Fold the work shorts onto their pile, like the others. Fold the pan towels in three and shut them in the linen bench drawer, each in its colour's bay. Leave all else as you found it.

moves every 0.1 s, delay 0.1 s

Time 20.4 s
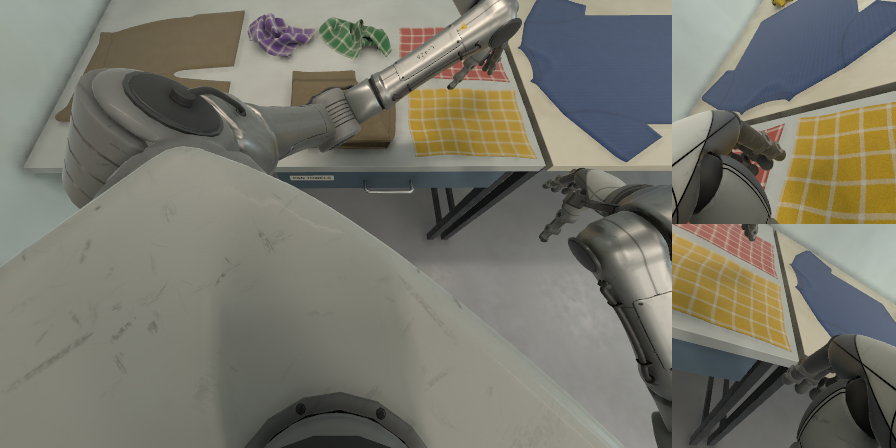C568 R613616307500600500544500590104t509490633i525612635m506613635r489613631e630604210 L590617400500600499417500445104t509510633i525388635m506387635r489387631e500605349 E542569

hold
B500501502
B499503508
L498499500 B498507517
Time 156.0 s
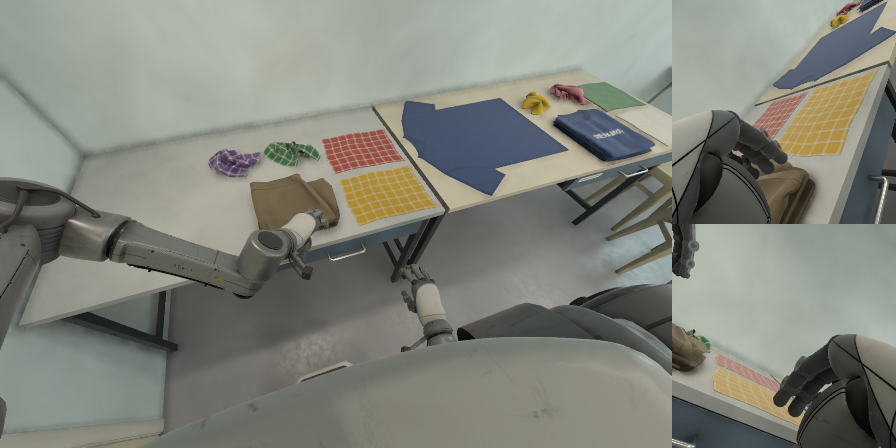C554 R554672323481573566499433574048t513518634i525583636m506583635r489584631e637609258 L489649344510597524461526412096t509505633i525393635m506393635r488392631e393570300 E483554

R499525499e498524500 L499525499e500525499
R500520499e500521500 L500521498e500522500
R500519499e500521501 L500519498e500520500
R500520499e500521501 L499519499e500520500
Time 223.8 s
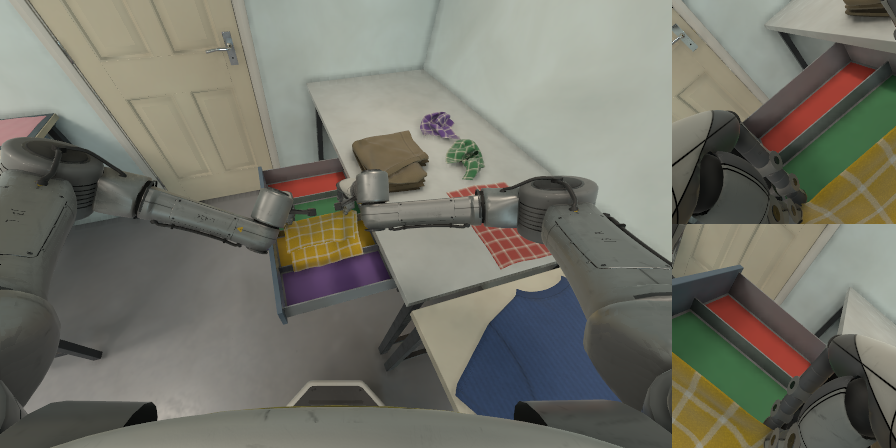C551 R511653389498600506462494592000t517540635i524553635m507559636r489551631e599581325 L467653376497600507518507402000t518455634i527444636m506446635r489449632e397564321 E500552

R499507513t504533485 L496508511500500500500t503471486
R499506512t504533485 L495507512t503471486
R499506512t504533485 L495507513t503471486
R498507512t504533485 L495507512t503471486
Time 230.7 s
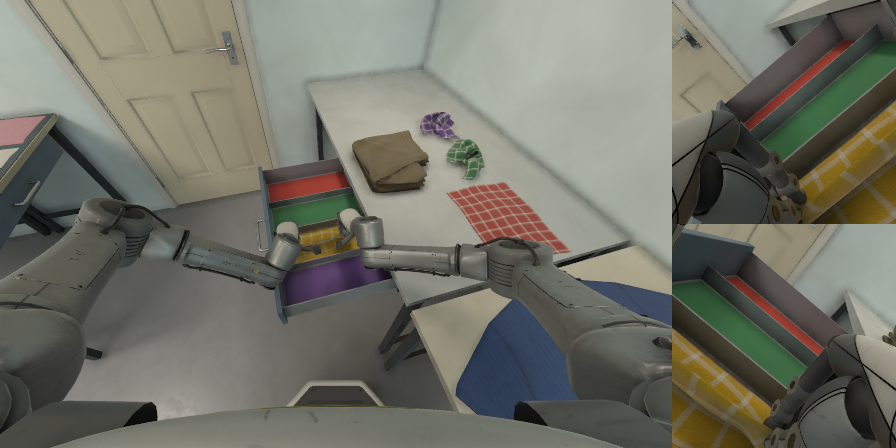C551 R511683387495598517464482591000t517540635i524553635m507560636r489551631e594608311 L467684374494598517519517403000t518455634i527445636m506446635r489449632e404589316 E500552

R502506499497500499500t504533485 L499506498496500499500t503471486
R502504499497500499500t504533485 L499505497t503471486
R502502500498500499500t504533485 L499503498498500500500t503471486
R502501500499500499500t504533485 L500502499498500500500t503471486
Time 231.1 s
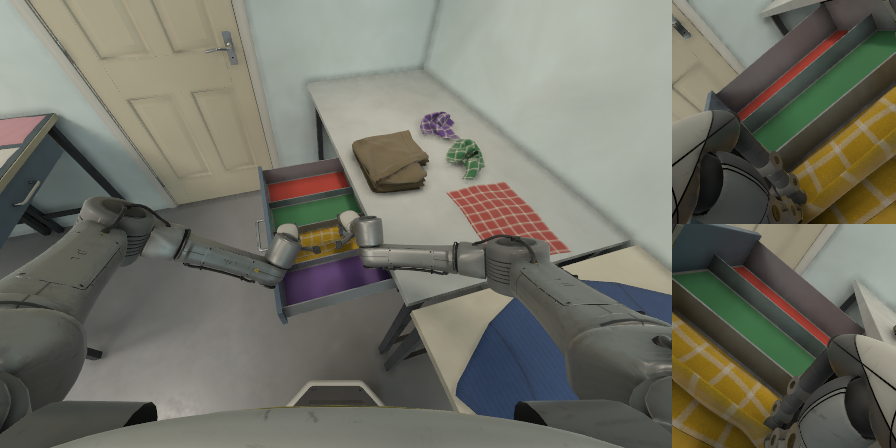C551 R511685386496599513463486592000t517540635i524553635m507560636r489551631e593608312 L467686373496599513519514403000t518455634i527445636m506446635r489449632e405589316 E500552

R502501500499500499500t504533485 L500501499t503471486
Rt504533485 L499500499t503471486
Rt504533485 Lt503471486
Rt504533485 Lt503471486
R500499499t504533485 L500499499t503471486
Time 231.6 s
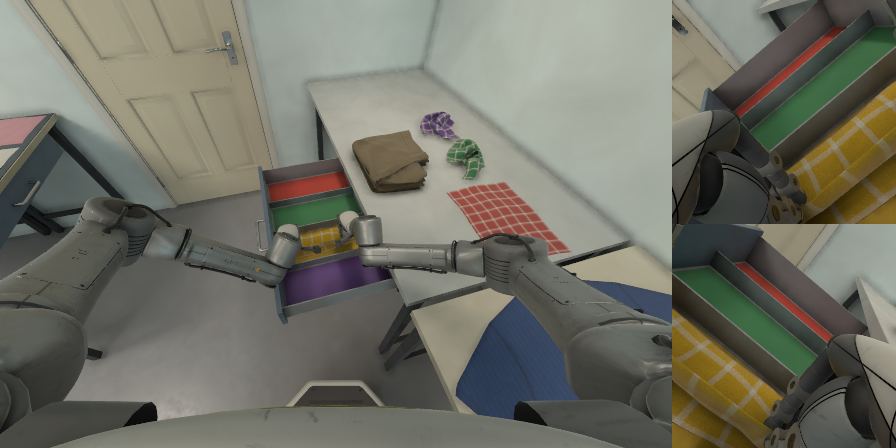C551 R511686386497599512463488592000t517540635i524553635m507560636r489551631e592607313 L468686373496599511519512403000t518455634i527445636m506446635r489449632e405589316 E500552

Rt504533485 Lt503471486
Rt504533485 Lt503471486
Rt504533485 Lt503471486
R500499499t504533485 L500499499t503471486
Rt504533485 Lt503471486
Rt504533485 Lt503471486
Rt504533485 Lt503471486
Rt504533485 Lt503471486
Rt503529487i497484493m499490495r500502500 Lt503474488i494517493m500508496r500498500
Rt501515494i499497498m499498497r500508500 Lt500490495i497503498m500498498r500492500
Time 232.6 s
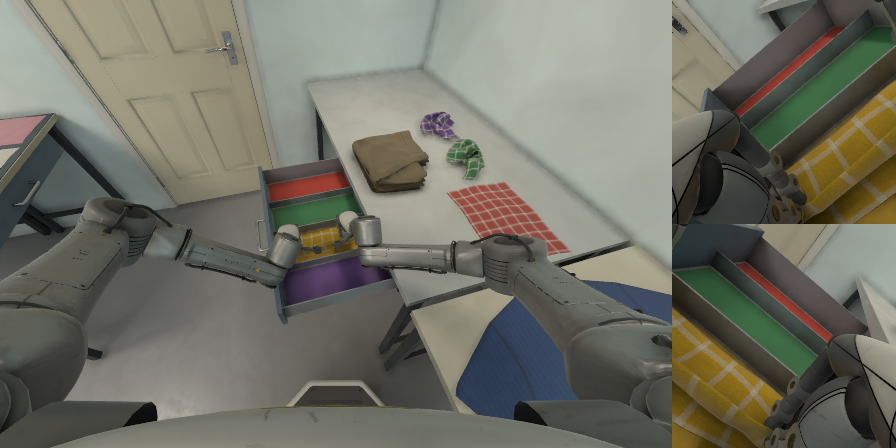C551 R511686386497599512463488592000t517540635i524553635m507560636r489551631e592607312 L468686373496599511519512403000t518455634i527445636m506446635r489449632e405589316 E500552

Rt499497499i502511500m500508499r500516500 Lt498508500i499490500m500489500r500480502
Rt498490500i503515500m500512500r500519501 Lt498514500i499486500m500489500r500487500
Rt498487500i502515499m500512500r500511500 Lt497515501i499485499m500485501r500492499
Rt499491500i501509500m500506500r500505500 Lt498509501i499491499m500492500r500496499
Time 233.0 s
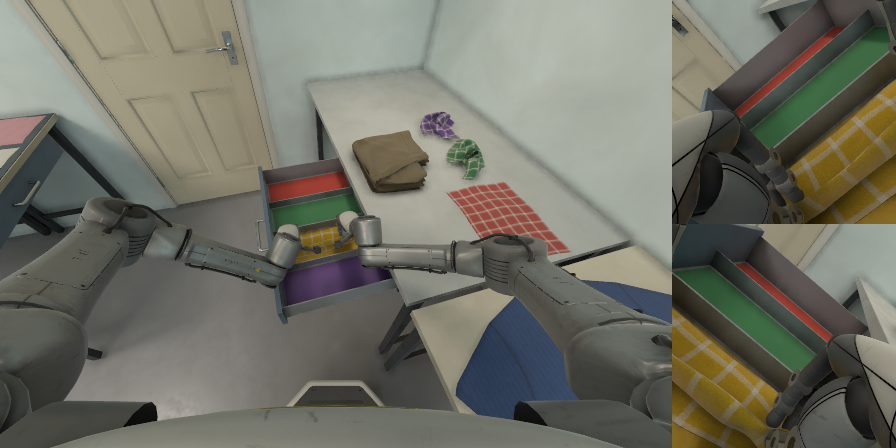C551 R511686386497599512463488592010t517539634i524563635m507566635r489566632e592607313 L468686373496599511519512403007t517461634i525438636m506437635r489433633e405589316 E500552

Rt500498500i500503500m500501500
hold
Ri500499500 Lt500499500
Li500501500
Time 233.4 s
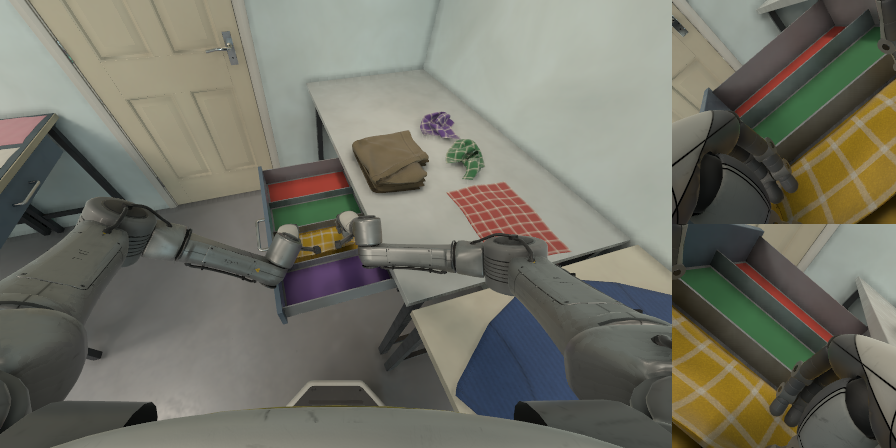C551 R511686386497599512463488592025t515530634i525571635m506571635r489571632e592607313 L468686373496599511519512403025t515470635i525429635m506429635r489429632e405589316 E500552

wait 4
R501499498 L500499498
R503499495499500500500 L500499496499500500500
R504499493498500499500 L501499494498501499500
R504498491497499499500 L502498492498501499500
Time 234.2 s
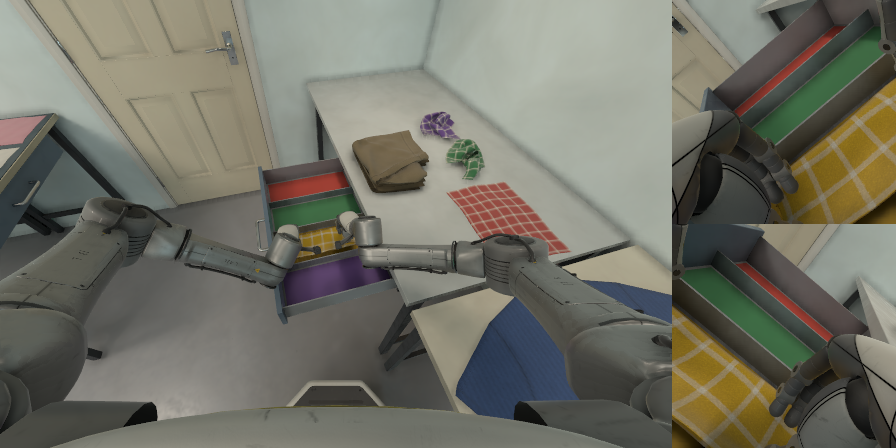C551 R511686385497599511463488592024t515531634i525571635m506571635r489571632e592607312 L468687372496599511519511403023t515469635i525430635m506429635r489429632e405589316 E500552

R502495490 L503495491
R501490490499500500500 L503490491499500500500
R501485492 L503485492
R502482494 L502482493e497489504
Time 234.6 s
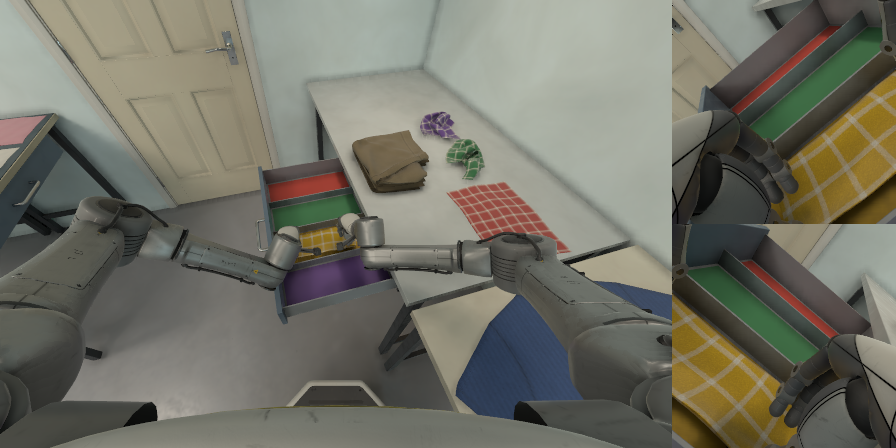C551 R512684382498600509462491592024t515531634i525571635m506571635r489571632e595605312 L469684369497600509518509402023t515469635i525430635m506429635r489429632e404588315 E500552

R501481495 L501482494e497489504
R501482495501500500500 L502483495501500500500e497491503
R501483495 L502483496
R500483495501500500500 L501483496501500501500
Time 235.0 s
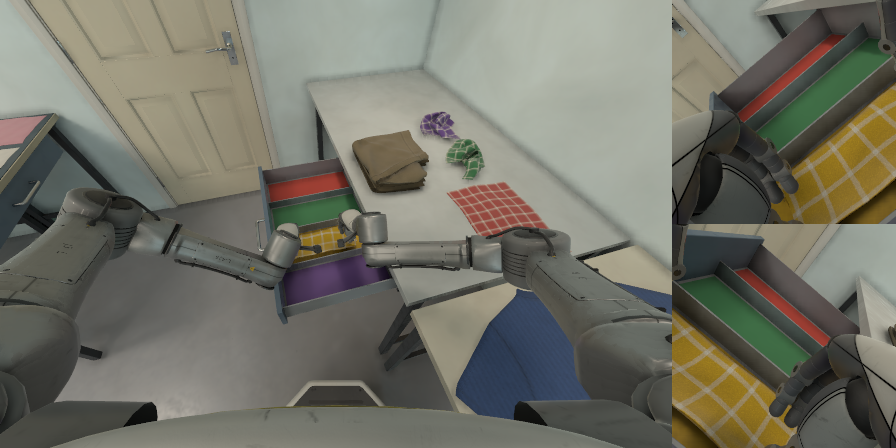C551 R513676380498600509463490592024t515531634i525571635m506571635r489571632e599602313 L469677367497600509519510402023t515469635i525430635m506429635r489429632e401584316 E500552

R500482496501500500500e505491504 L500483496501500501500
R500483496501500501500e505490504 L500483497501500500500
R500483497501500501500 L500483497502500500500
R501483498502500500500 L500483497
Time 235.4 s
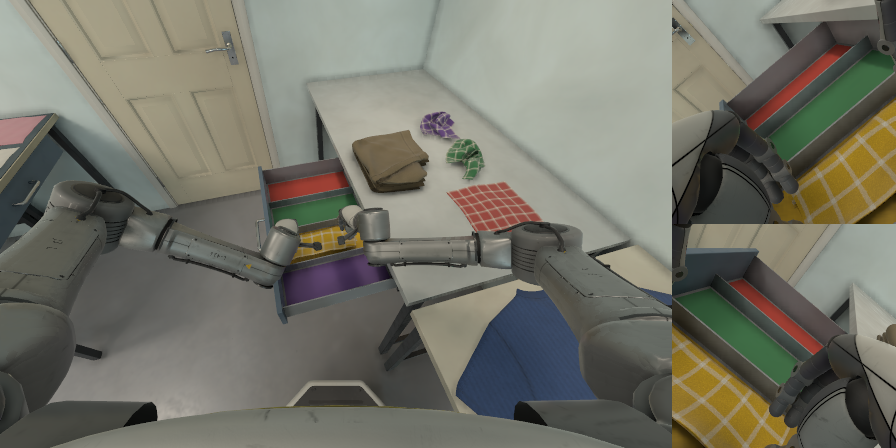C551 R513669378497599511463489592024t515531634i525571635m506571635r489571632e602599314 L470670365496599511518511402023t515469635i525430635m506429635r489429632e399580317 E500552

R501483498 L500483497501500501500
R501483497501499500500 L502483498501500501500e500490504
R502483497 L502483498e501490504
R504483498501500500500 L503483498501500500500e500490504
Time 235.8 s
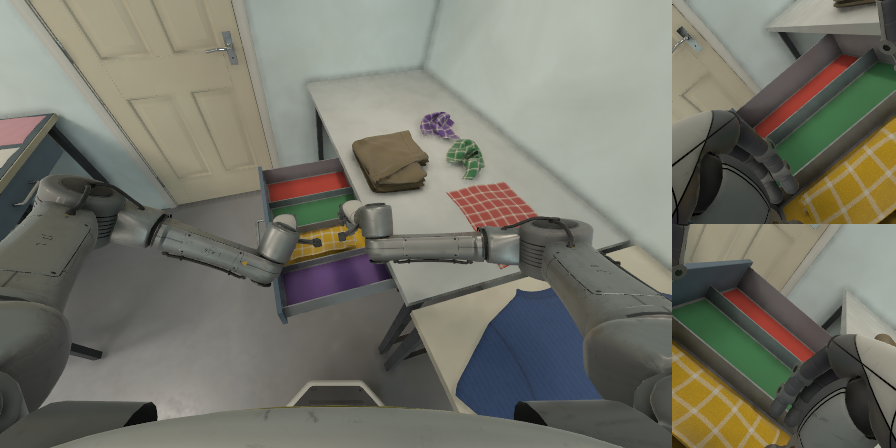C551 R513662377496599513462486592024t515531634i525571635m506571635r489571632e606595315 L470662365495599513518514403023t515469635i525430635m506429635r489429632e398576318 E500552

R503483498 L503483498
R504483498501500501500 L503483498501500501500
R505483498 L505483497
R505484497 L506484497
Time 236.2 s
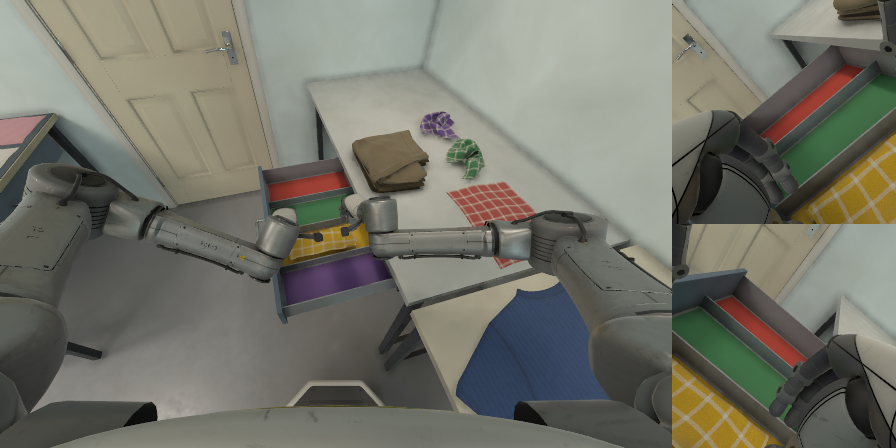C551 R515655377496599514463485592024t515531634i525571635m506571635r489571632e608592315 L471656364495599514518515403023t515469635i525430635m506429635r489429632e398573318 E500552

R506484497501500500500 L507484497501500500500
R506484497e507488502 L507484498
R507484498 L508484497
R508484499 L508484497501500500500e506491506
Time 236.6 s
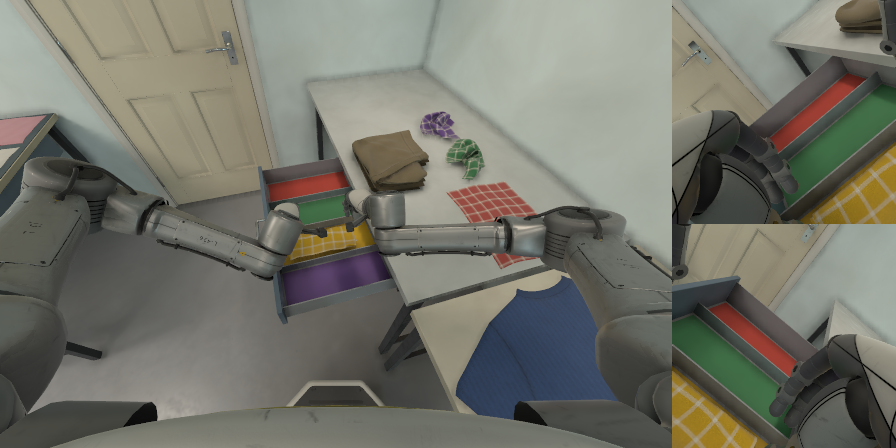C551 R517648376495599516463484591024t515531634i525571635m506571635r489571632e612587316 L474648363495599515518516403023t515469635i525430635m506429635r489429632e399570320 E500552

R508486498501500500500 L508485497
R508487498 L507487497501500501500
R506489498 L505490498
R504492499 L504491499
